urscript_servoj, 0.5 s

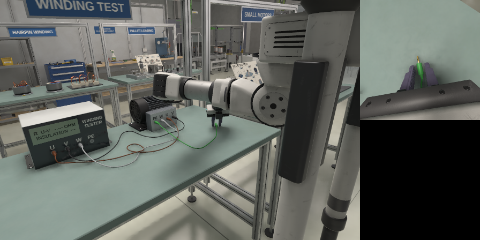R joints -17 91 103 101 -68 -61 -54, 736 -332 15, 33 -26 -91, -62 -78 0, 25. Torso joints 671. Base. Camera -5 483 442, 75 -57 -34, -62 -78 -5
servoj([-0.2951, 1.5923, 1.8018, 1.7705, -1.1918, -1.0584, -0.9364])
rq_move(198)
set_torso([0.671])
set_base([0.000, 0.000, 0.0000])

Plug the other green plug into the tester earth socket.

servoj([-0.2996, 1.6016, 1.7905, 1.7777, -1.2022, -1.0691, -0.9380])
rq_move(255)
set_base([0.000, 0.000, -0.0001])
